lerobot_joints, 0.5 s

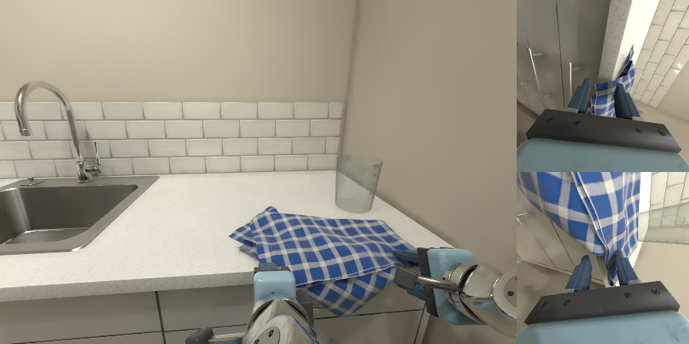R joints -75 40 -13 72 36 33 46, 290 418 900, 6 87 -49, 3 49 87, 44. L joints 42 -84 11 136 -49 67 -45, 22 397 907, 3 90 -44, 2 44 90, 44. Torso joints 250. Camera -21 94 1200, 9 95 -29, 100 -9 0
{"right_j1.pos": -74.6, "right_j2.pos": 40.3, "right_j3.pos": -12.8, "right_j4.pos": 72.3, "right_j5.pos": 36.4, "right_j6.pos": 33.4, "right_j7.pos": 46.2, "right_grip.pos": 47, "left_j1.pos": 42.2, "left_j2.pos": -83.5, "left_j3.pos": 11.0, "left_j4.pos": 135.5, "left_j5.pos": -49.2, "left_j6.pos": 67.1, "left_j7.pos": -45.1, "left_grip.pos": 47, "t1.pos": 250.3}

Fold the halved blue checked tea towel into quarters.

{"right_j1.pos": -74.6, "right_j2.pos": 40.3, "right_j3.pos": -12.7, "right_j4.pos": 72.4, "right_j5.pos": 36.4, "right_j6.pos": 33.3, "right_j7.pos": 46.1, "right_grip.pos": 46, "left_j1.pos": 40.7, "left_j2.pos": -82.9, "left_j3.pos": 9.8, "left_j4.pos": 134.9, "left_j5.pos": -50.9, "left_j6.pos": 67.7, "left_j7.pos": -45.1, "left_grip.pos": 0, "t1.pos": 251.4}
